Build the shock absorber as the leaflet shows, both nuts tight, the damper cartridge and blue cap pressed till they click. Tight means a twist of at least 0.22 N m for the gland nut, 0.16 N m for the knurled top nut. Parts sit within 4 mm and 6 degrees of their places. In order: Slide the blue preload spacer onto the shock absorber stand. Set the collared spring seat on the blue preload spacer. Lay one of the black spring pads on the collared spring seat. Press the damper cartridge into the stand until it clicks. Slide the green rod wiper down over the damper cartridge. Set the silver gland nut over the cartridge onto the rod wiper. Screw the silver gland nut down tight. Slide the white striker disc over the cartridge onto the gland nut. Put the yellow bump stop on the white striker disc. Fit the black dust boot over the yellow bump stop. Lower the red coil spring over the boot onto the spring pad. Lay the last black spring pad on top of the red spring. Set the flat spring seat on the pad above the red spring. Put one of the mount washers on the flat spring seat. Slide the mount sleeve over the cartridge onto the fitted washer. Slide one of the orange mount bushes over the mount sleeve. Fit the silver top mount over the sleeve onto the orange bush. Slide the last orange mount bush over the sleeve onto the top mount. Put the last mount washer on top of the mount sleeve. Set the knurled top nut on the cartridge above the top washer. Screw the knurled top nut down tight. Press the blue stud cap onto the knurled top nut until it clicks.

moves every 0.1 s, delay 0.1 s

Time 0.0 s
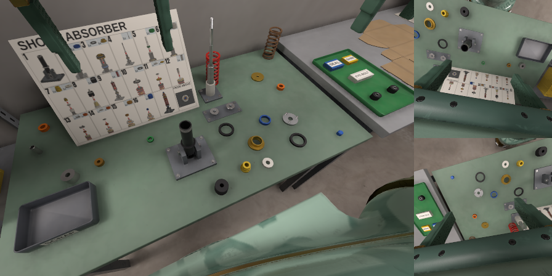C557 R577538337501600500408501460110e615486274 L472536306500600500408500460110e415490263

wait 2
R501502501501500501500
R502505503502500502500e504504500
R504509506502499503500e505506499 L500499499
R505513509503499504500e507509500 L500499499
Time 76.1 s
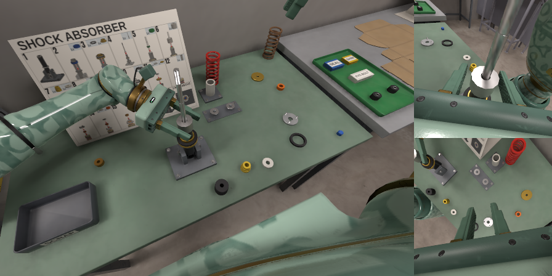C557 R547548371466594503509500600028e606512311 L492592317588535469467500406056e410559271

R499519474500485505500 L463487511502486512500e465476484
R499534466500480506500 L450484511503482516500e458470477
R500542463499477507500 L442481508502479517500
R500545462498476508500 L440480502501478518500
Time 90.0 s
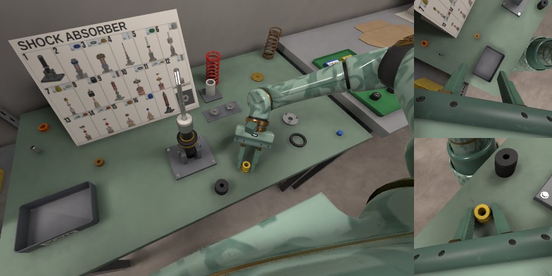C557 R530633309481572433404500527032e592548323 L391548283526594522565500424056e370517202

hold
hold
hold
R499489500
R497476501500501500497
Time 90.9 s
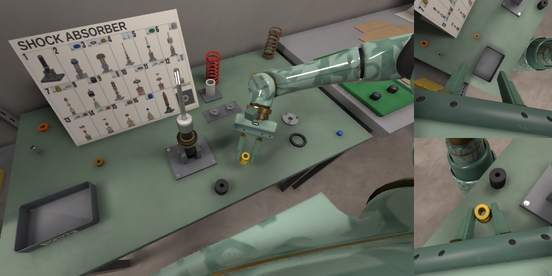C557 R526618310478572434405500531030e596542322 L391548283526594522565500424056e370517202

R478445510500506500500
R477445511499506500500
R476445511499506500500
R476445511500506500500
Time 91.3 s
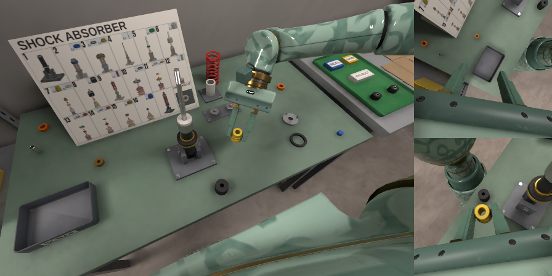C557 R517594315472572437408500540030e596532322 L391548283526594522565500424056e370517202

R476445511500506500500e488479504
R475446512499506500500e484478505
R474447512499506500500e481477505
R474447512500506500500e480476504
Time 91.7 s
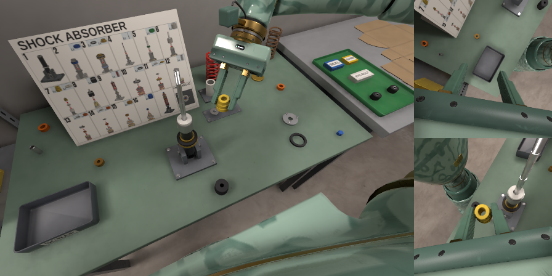C557 R506570320467572439412500548030e590523324 L391548283526594522565500424056e370517202

R474448512500506500500
R475453512500506500500
R480467510500504501500
R485481507500503501500
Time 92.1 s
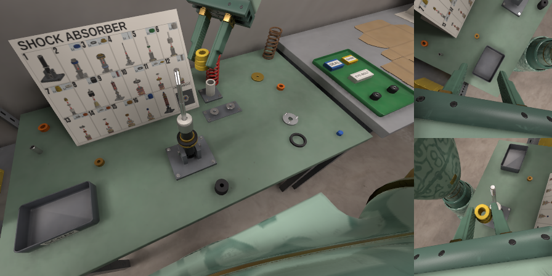C557 R495548326462572442417501556030e581513326 L391548283526594522565500424056e370517202

R492492504
hold
hold
hold
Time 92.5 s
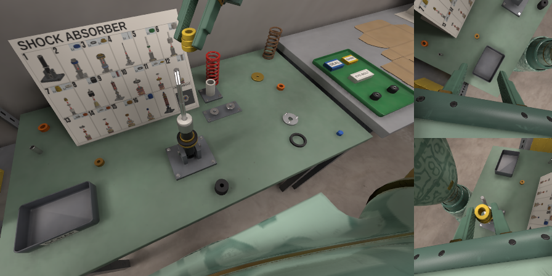C557 R491542328460572443418500558030e577511326 L391548283526594522565500424056e370517202

hold
R495500492
R490501484
R487503480
R487505480
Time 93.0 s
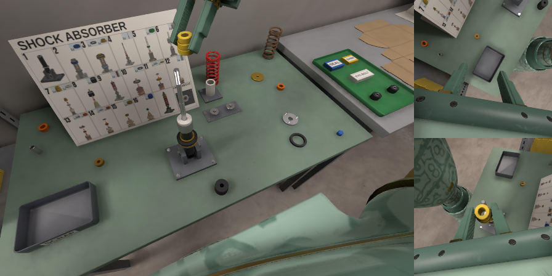C557 R489543324460572443418500558030e577511326 L391548283526594522565500424056e370517201

R491507487
R496509494
R500510498
R501511499e502501499
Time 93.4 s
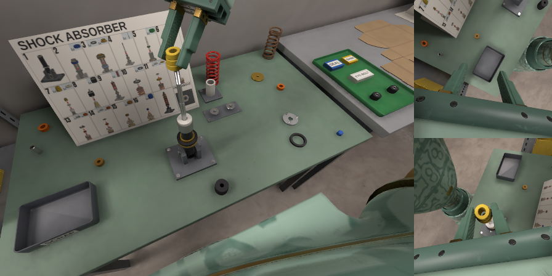C557 R484546319460572443418500558030e575513327 L391548283526594522565500424056e370517202

R500516499
R500523500
R501531500
R501535500
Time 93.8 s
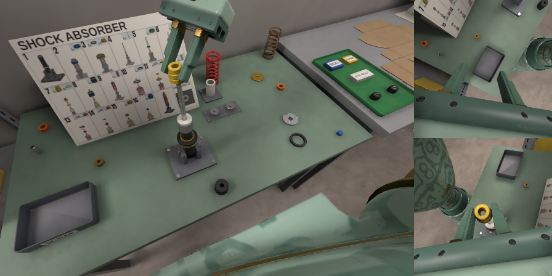C557 R484554319460572443419500558030e576515328 L391548283526594522565500424056e370517202

R500531499
R500524499
R501518500
R501516500
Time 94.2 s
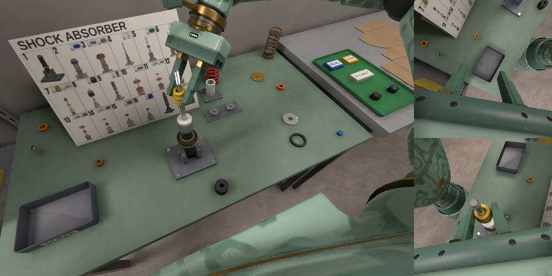C557 R484567318460572443418500558031e576522329 L391548283526594522565500424056e370517201

R500522499500500500507
R500528499
R500525500e499507501
R501518500e498505501
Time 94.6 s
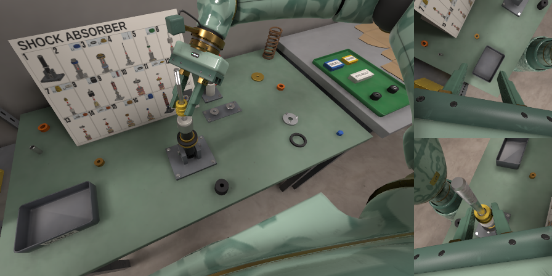C557 R485577318460572443418500558031e575527330 L391548283526594522565500424056e370517201

R501508500
hold
hold
R500501499500500499517
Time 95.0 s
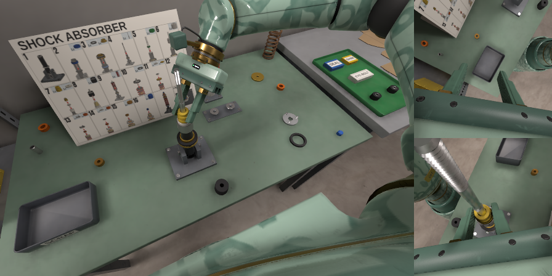C557 R485582319459572443418500558031e575528330 L391548283526594522565500424056e370517202

hold
hold
R500499500
R503495503
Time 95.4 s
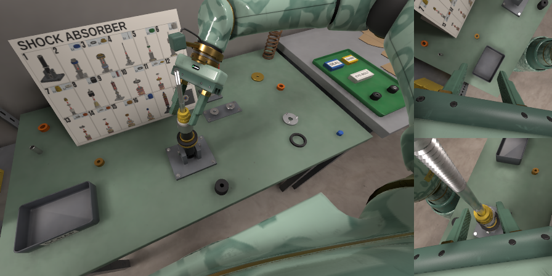C557 R485582318460572443418501558048e575528330 L391548283526594522565500424056e370517202

R509489508501499500500
R520487515502497499500
R534488521502494499500
R545497518502493499500
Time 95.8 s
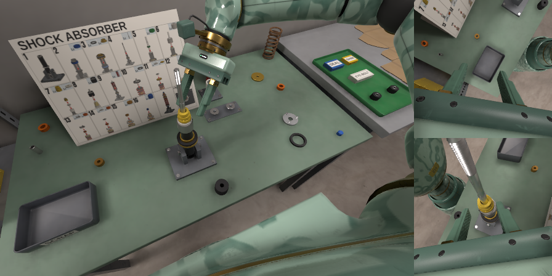C557 R493577325463574443416500554048e580525329 L391548283526594522565500424056e370517202

R550513508503493498500
R546527495503493498500
R537537481503493498500e524508490
R525541470503493498516
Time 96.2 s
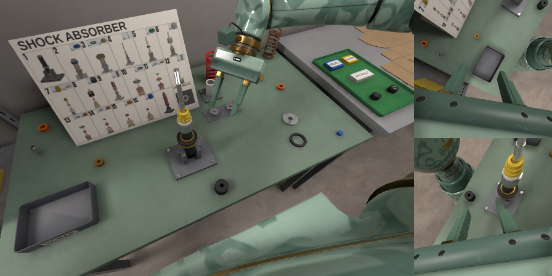C557 R511585325470576443412499547048e589527325 L391548283526594522565500424056e370517202

R514541464503493498500
R505541460503493498500
R498539457503493498500
R492536458503493499500
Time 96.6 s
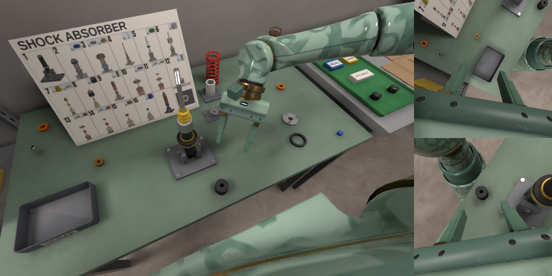C557 R516604309478580444407500537064e594533323 L391548283526594522565500424056e370517202

R489534460504493499500
R489530467503495499500
R491524478502496500500e481511507
R495515488e485504505
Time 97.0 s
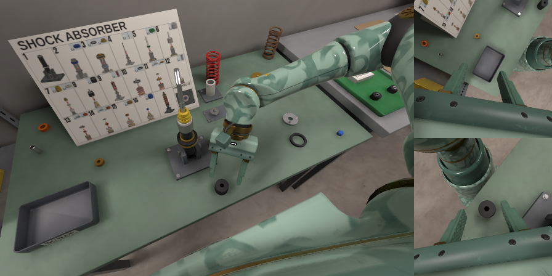C557 R511618293484582445404500528064e585540327 L391548283526594522565500424056e370517202

R499506496501499500500e494501502
hold
hold
hold
R498508500500500500497
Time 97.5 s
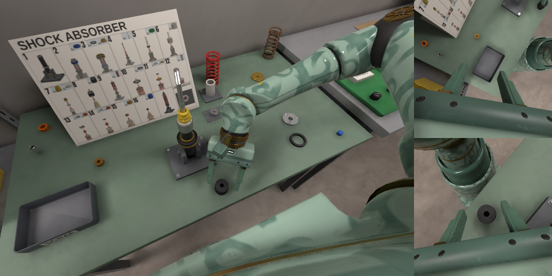C557 R510621291485583446404500526064e582541328 L391548283526594522565500424056e370517202

R498517500500500500496
R499519500
R500516500500500500497
R500509500
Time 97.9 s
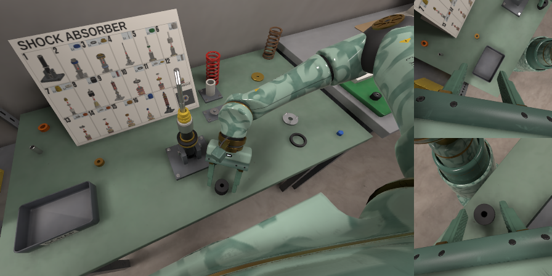C557 R510627291485583446404500526060e580545329 L391548283526594522565500424056e370517201

R500503500500501500497
hold
R500499500501500500497
hold
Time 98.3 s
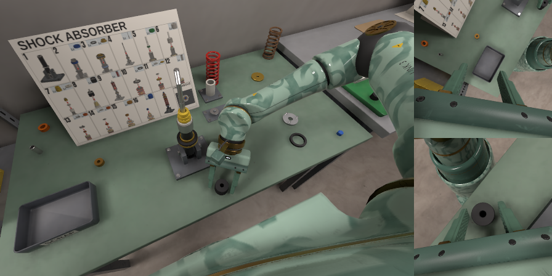C557 R510630292485583446404500527054e579546329 L391548283526594522565500424056e370517202

R500500499500500500497
hold
R501499500500500500497
hold
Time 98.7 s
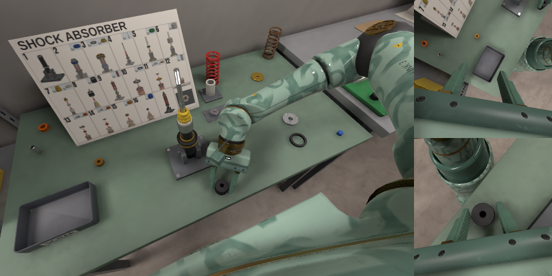C557 R510630291485583446404500527048e579546329 L391548283526594522565500424056e370517202

R500500500500500500497
hold
R500500499500500500497
hold
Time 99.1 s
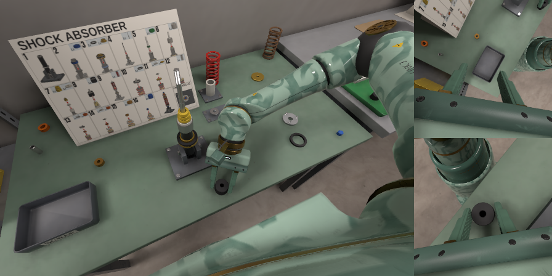C557 R510629292485583446404500527042e579546329 L391548283526594522565500424056e370517202

R500499500500500500497
hold
hold
hold
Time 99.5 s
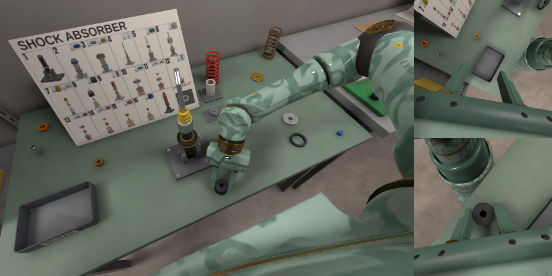C557 R510629292485583446404500527038e579546329 L391548283526594522565500424056e370517202

R500490500500502500500
R499478501500506500497
R496464505500513500496
R493454509500519500508
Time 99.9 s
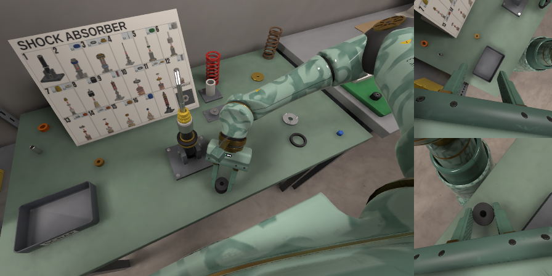C557 R509625292483583447405500531036e582544328 L391548283526594522565500424056e370517201

R491447512500523500500
R490446513500524500508
R490445514500524500500e520475489
R490445515500524500500
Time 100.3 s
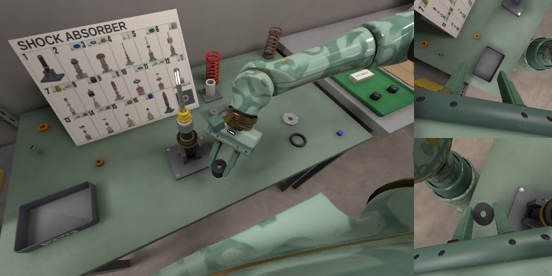C557 R505600298465583457423500564035e595531323 L391548283526594522565500424056e370517202

R490445517500524500500
R490446517500524500500
R489445517500525500500
R490446517500524500500e504475492
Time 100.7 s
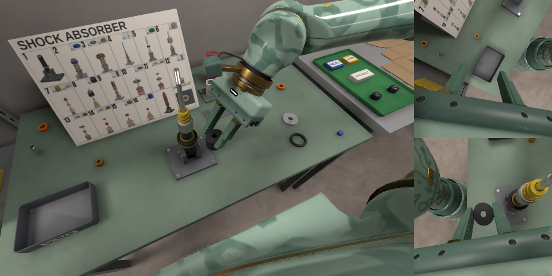C557 R501578304453583471447500585034e599524319 L391548283526594522565500424056e370517201

R490446518500524500500
R490446519500524500500
R491448519500524500500
R491452519501522500500
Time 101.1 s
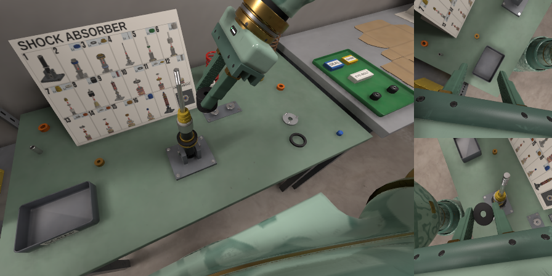C557 R497555312445583489481500598034e599514317 L391548283526594522565500424056e370517202

R493465515501517500500
R495480511500512500500
R497491506500506501500
hold
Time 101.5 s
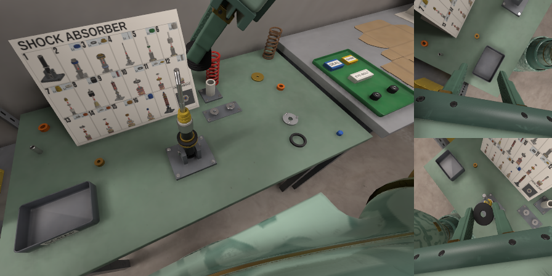C557 R494539319445583504508500600034e596506316 L391548283526594522565500424056e370517202

hold
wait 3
R501500499
hold
R500500499
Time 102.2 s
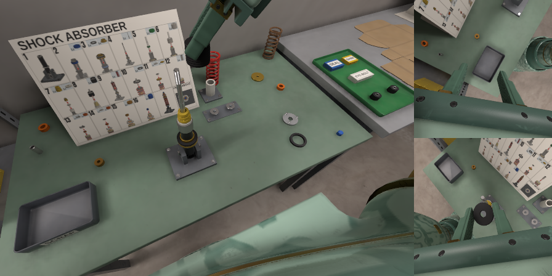C557 R494538319444583505509500600034e596505316 L391548283526594522565500424056e370517202

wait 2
R492500501e493493501
R482500502e483490505
R477502502
R478505502501500500500
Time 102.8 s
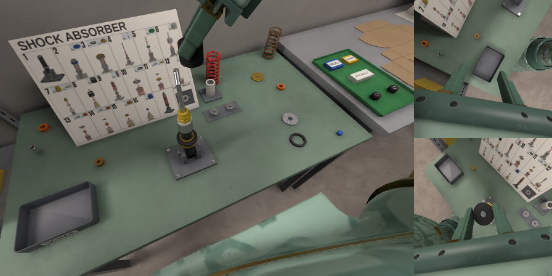C557 R490539320444583505509501600034e592503317 L391548283526594522565500424056e370517202

R487506501
R496508499
R500509499
R501511500
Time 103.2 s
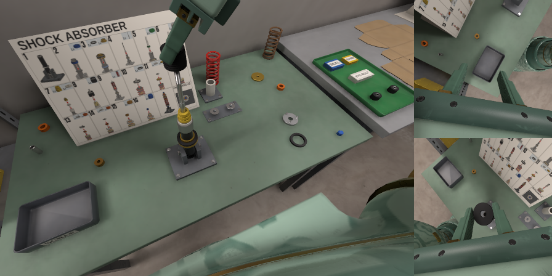C557 R484542320444583505509500600034e586502319 L391548283526594522565500424056e370517202

R500515500
R500518500
R501517499
R501515499
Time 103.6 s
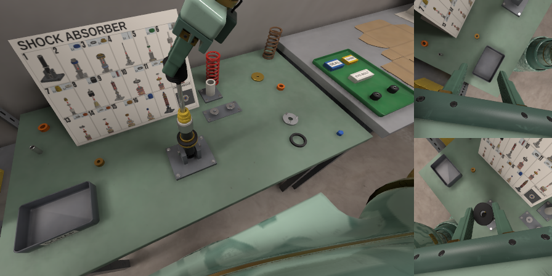C557 R483548320444583505509500600034e586505321 L391548283526594522565500424056e370517202

R501520500
R500528500
R500533500
R501534500e499512505
